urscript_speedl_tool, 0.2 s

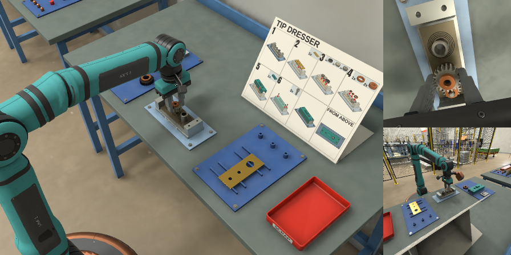R -120 949 1013, 0 100 0, -79 0 -62, 37. Camera 1018, -5 72 69, 100 7 0

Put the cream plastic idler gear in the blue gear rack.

speedl(in_tool([-0.149, -0.017, -0.060, 0.00, 0.00, 0.00]), a=5)
rq_move(197)
